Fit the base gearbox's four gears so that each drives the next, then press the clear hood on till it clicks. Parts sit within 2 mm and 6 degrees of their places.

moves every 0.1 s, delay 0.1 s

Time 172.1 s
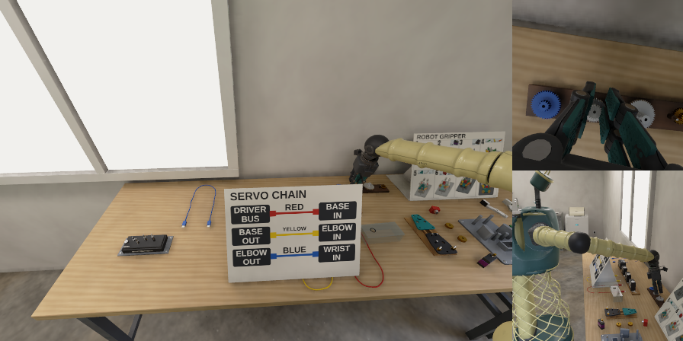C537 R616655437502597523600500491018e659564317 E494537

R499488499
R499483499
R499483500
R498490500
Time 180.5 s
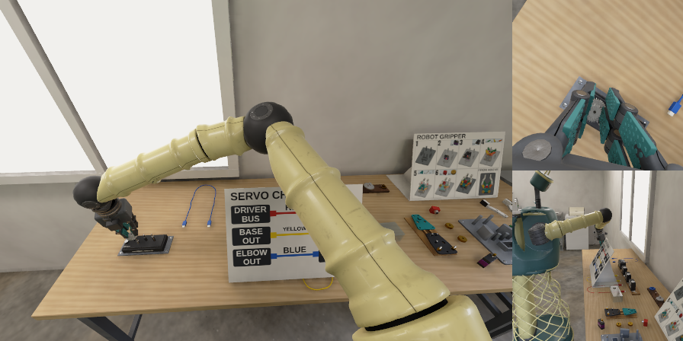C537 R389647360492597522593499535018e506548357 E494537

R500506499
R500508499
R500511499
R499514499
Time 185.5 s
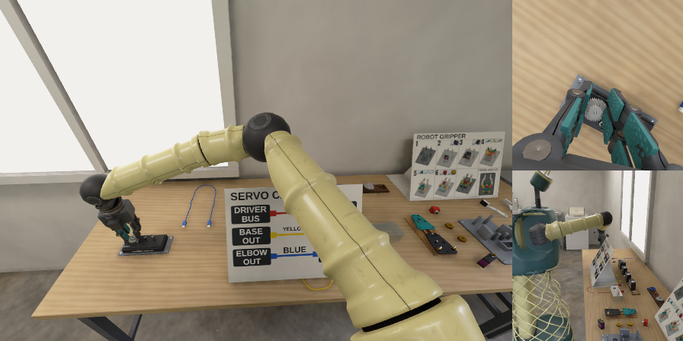C537 R388651360496599512595501530026e505555358 E494537

R503492501
R508482503
R520474510
R533473516500501500500
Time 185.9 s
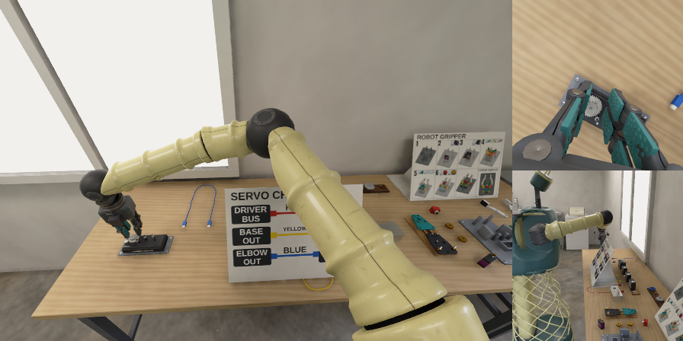C537 R393645362496599513595500530026e511550359 E494537

R542475521500503500500
R545477522500503500500
R546478523500504499500
R546478523500505499500
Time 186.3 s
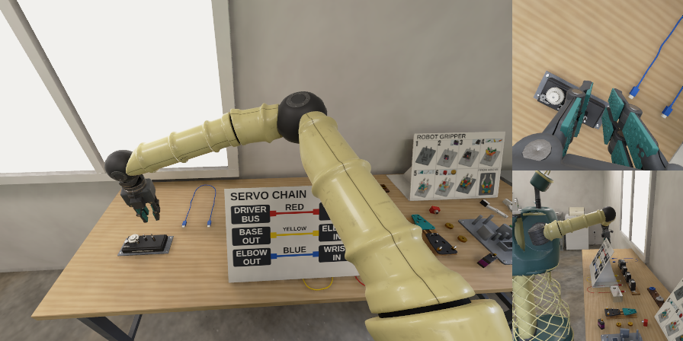C537 R411634372496599514597501526026e530542362 E494537

R547478523500507500500
R547479523500507500500
R547480523500508499500
R547482521500508499500
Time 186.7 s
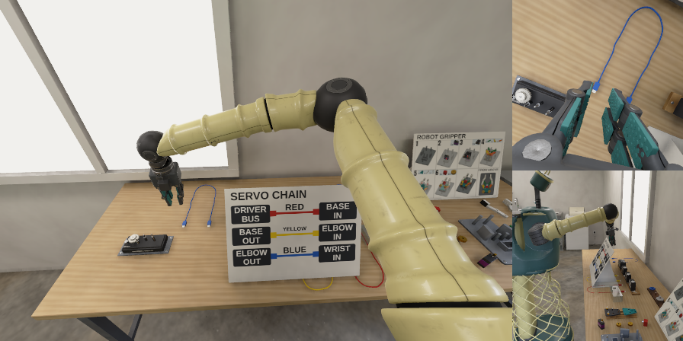C537 R431625382497599514599501515026e549536363 E494537

R548482521500508500500
R550484520500508500500e546493495
R550485519501508499500e544495494
R550486519501508499500e543494492
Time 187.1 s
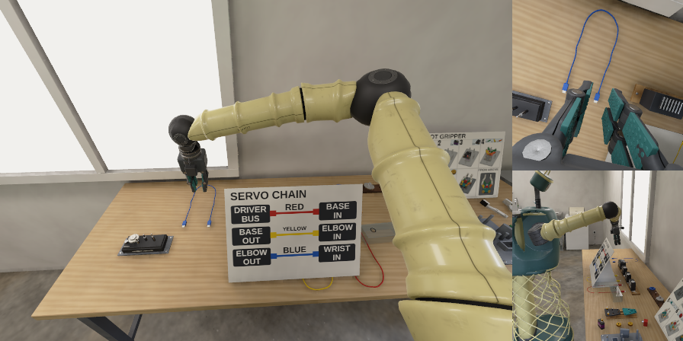C537 R453618391499599516600501503026e569532361 E494537

R551488518500508499500
R551490516500507500500
R552491516500507500500
R552493515500508499503
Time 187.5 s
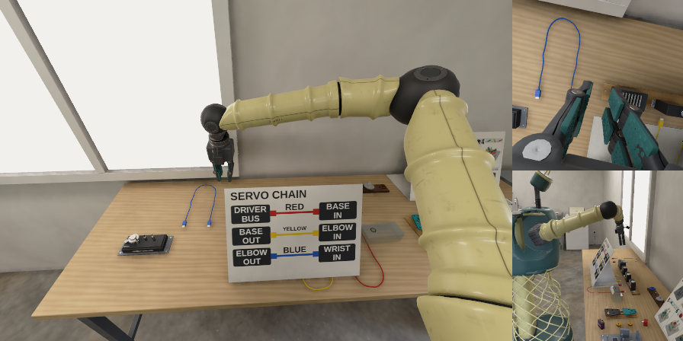C537 R475613399500599516600501492026e588530356 E494537

R552494515501508499500
R553495513501508499497
R554497512500508499500
R554499512500508500500
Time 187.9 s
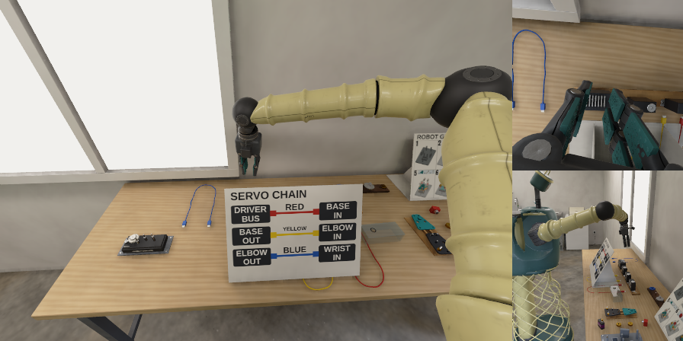C537 R499611406503599517598500480025e606530350 E494537

R553500511501507500500e539507482
R554501510501507499500e537508482
R553501509500508499500e534507482
R553502509500508499500e533506480
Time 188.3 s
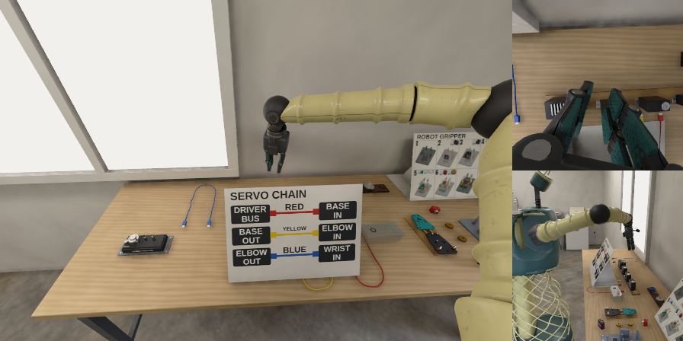C537 R522612410505598517595501469025e623533342 E494537

R554503509501508499500e533508479
R555503509501508499500
R555503509500508500500
R554504509500508500500
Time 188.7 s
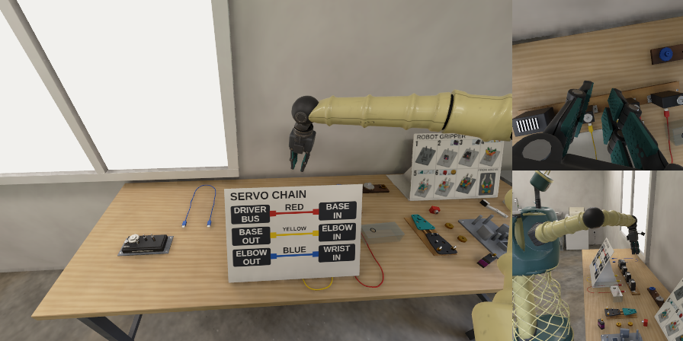C537 R546614415507598517591501458025e637537332 E494537

R553504509501508499500
R553504509501508499500
R553506509501507499500e522512481
R553507510500507499503e521514482
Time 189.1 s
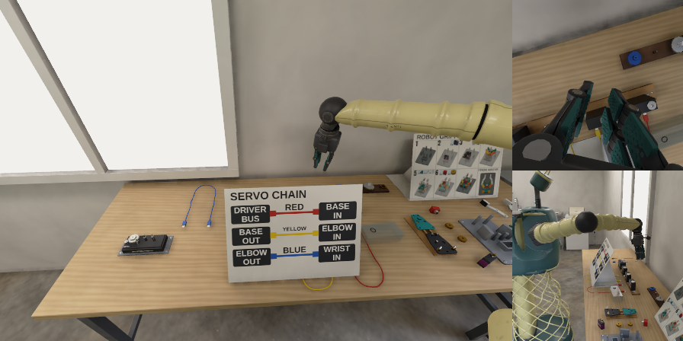C537 R570616419510598517585501448025e648541323 E494537

R553508510500508499503
R553508510501508499503
R553510510501508499495
R552511510501508499500
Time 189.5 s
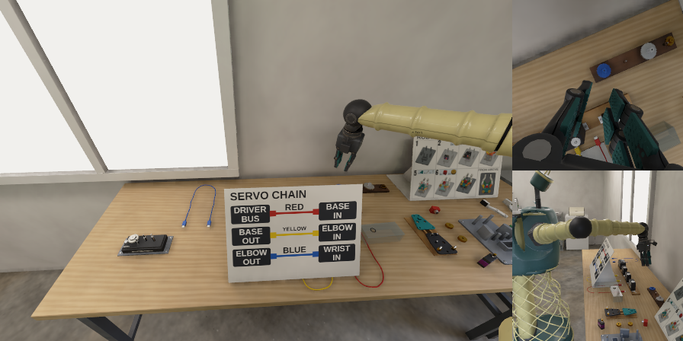C537 R594620424512598516579500438023e655546316 E494537

R552513511501508499500
R552515511501508499500
R551517511501507499500e508513493
R550518511501507499500e506513496
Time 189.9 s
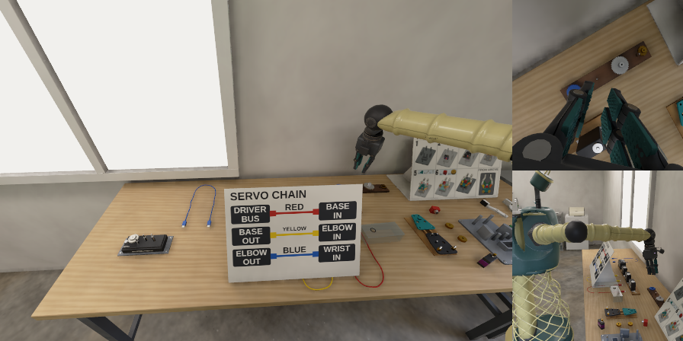C537 R616626429515598515571500430023e660551312 E494537

R549521512500507499500e504512498
R548522512501506499500
R548523512501504499500
R547523512501503499500
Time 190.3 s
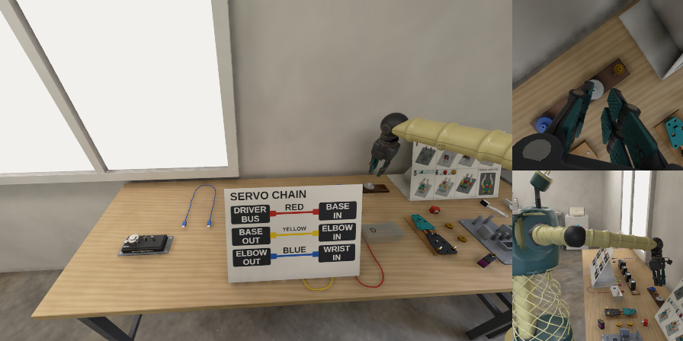C537 R638636434516598514565500424023e661556312 E494537

R543525511
R537527510501501499500
R523525507
R510520503
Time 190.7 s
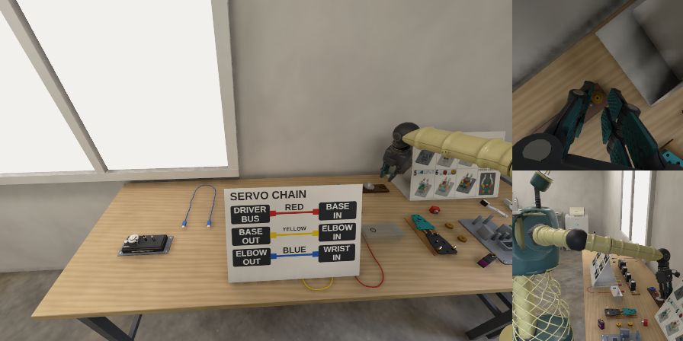C537 R654648438517598514563500422023e660561314 E494537

R501510501
hold
hold
hold
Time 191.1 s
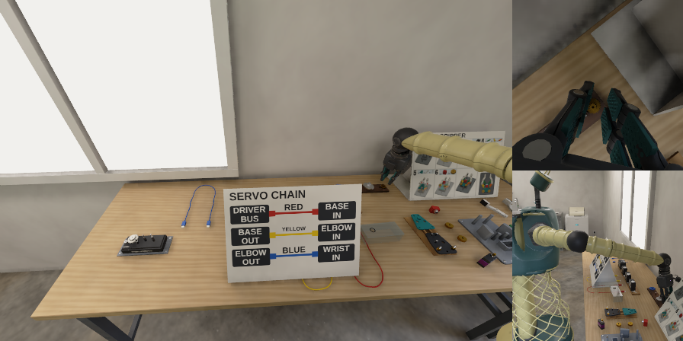C537 R654651439517597514563500422023e659561315 E494537

R498499500
hold
R499499500
R499499499
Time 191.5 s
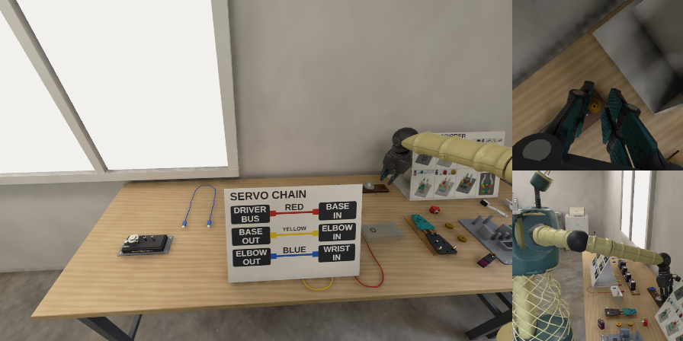C537 R654651439518597514563500422023e660561315 E494537

hold
hold
hold
R500504500
R501510500
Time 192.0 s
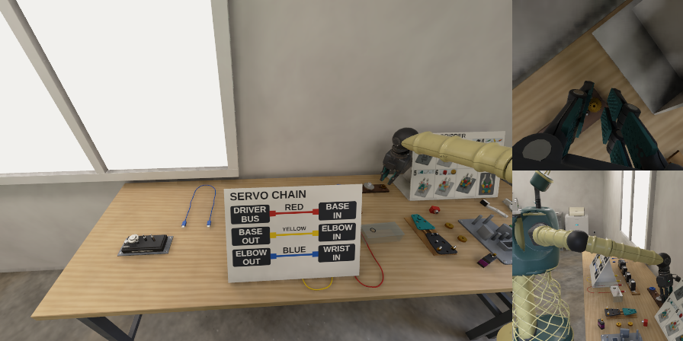C537 R654651439518597514563500422023e659562315 E494537

R501512500
R500510500
R499508500
R499506500
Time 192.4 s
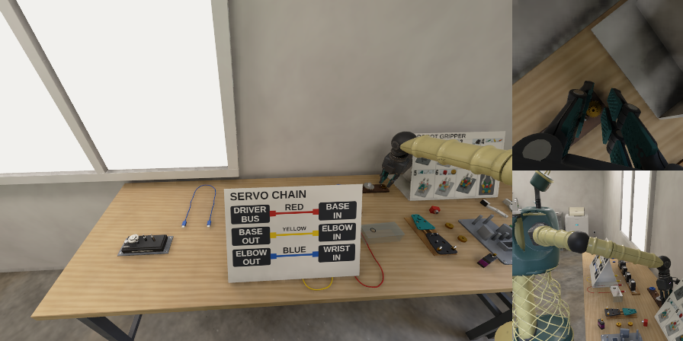C537 R655656439517597514563500422023e659563316 E494537

hold
R499500499
R499499499500501500485
R498499500
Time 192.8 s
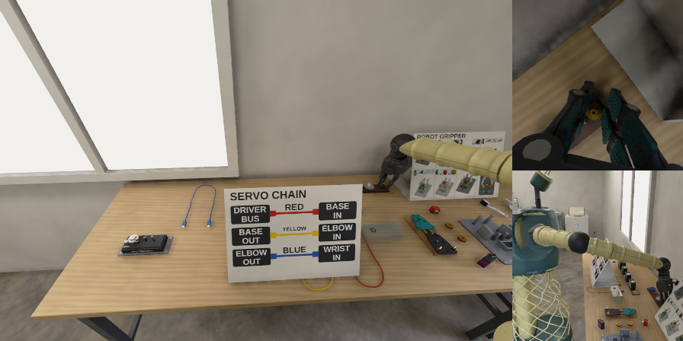C537 R655658439518597514563500422022e659563316 E494537

R499499500500500500500
hold
R500498499
R498492500500500500497
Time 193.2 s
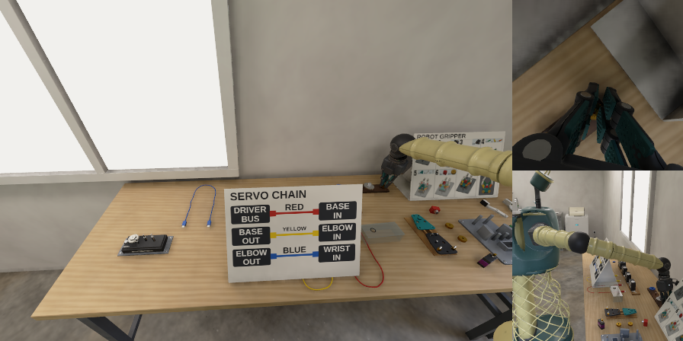C537 R655658439518597514563500422010e659563316 E494537

R499484500500500500497
R499479499500500500497
R499479499500500500497
R499487499500500500497
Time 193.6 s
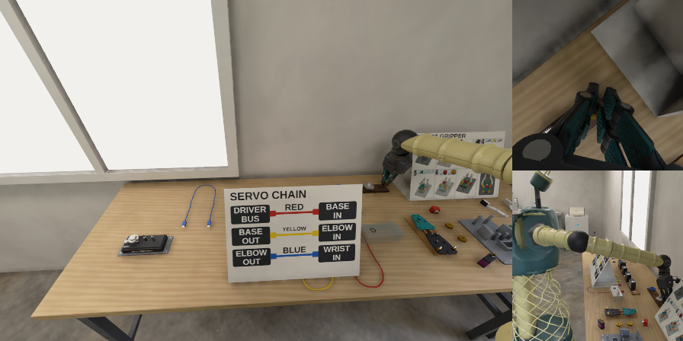C537 R655651439517597514563500422010e659561315 E494537

R500496500500500500497
R500499500500500500497
R500499500500500500497
R498497500500500500497
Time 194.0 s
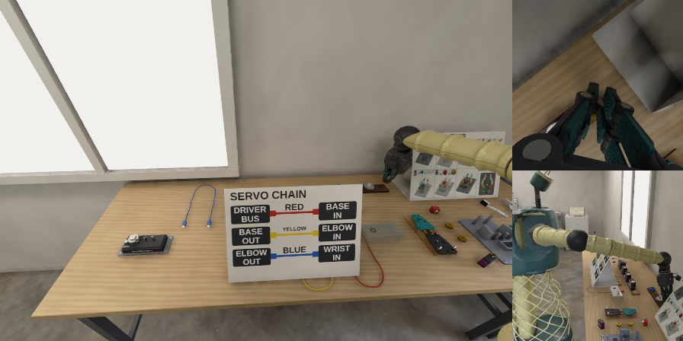C537 R655649439517597514563500422010e659561315 E494537

R492491501
R484483502500501499497
R473474503500502499497
R464467503500504500500e494490506
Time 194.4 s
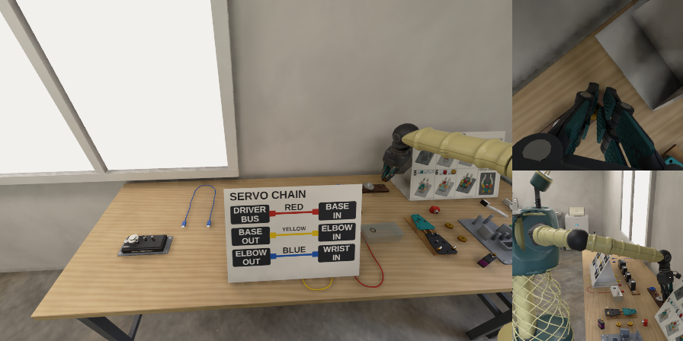C537 R650645439518597514562500421010e658558315 E494537

R458463503499506500497
R456463502499508500497
R454465500500511500500
R453468498500514500500
